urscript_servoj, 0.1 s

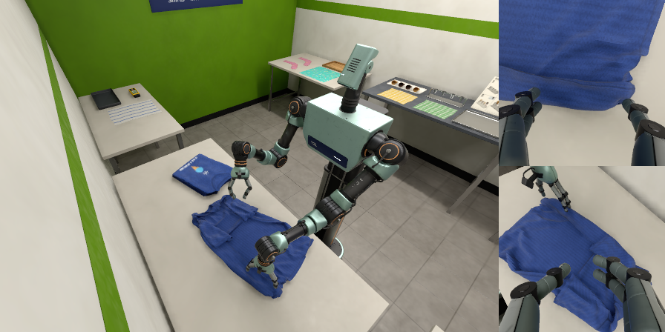R joints 14 5 118 31 -107 50, 515 -161 1039, 35 41 -84, 82 -58 6, 32, tips 0 -25 146, 12 24 147, -12 24 147. L joints 38 -9 54 -6 -89 -66, 614 154 863, 4 -2 -100, -32 95 -3, 121, tips 0 69 146, 12 -69 147, -12 -68 147. Torso joints 801. Base. Camera 907 470 1895, -44 -61 -67, -81 59 0
servoj([0.2436, 0.0925, 2.0680, 0.5350, -1.8615, 0.8656]) # right
rq_move(190) # right
set_thumb([0.000, -0.025, 0.146]) # right
set_index([0.012, 0.024, 0.147]) # right
set_middle([-0.012, 0.024, 0.147]) # right
servoj([0.6557, -0.1512, 0.9454, -0.1079, -1.5620, -1.1513]) # left
rq_move(11) # left
set_thumb([0.000, 0.069, 0.146]) # left
set_index([0.012, -0.069, 0.147]) # left
set_middle([-0.012, -0.068, 0.147]) # left
set_torso([0.801])
set_base([0.000, 0.000, 0.0000])

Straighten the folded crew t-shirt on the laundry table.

servoj([0.2093, 0.1119, 2.0703, 0.5511, -1.8554, 0.7786]) # right
rq_move(181) # right
set_thumb([0.000, -0.027, 0.146]) # right
set_index([0.012, 0.027, 0.147]) # right
set_middle([-0.012, 0.026, 0.147]) # right
servoj([0.5631, -0.1462, 1.1248, -0.0629, -1.6574, -1.0381]) # left
rq_move(15) # left
set_thumb([0.000, 0.067, 0.146]) # left
set_index([0.012, -0.068, 0.147]) # left
set_middle([-0.012, -0.067, 0.147]) # left
set_base([0.000, 0.000, 0.0004])
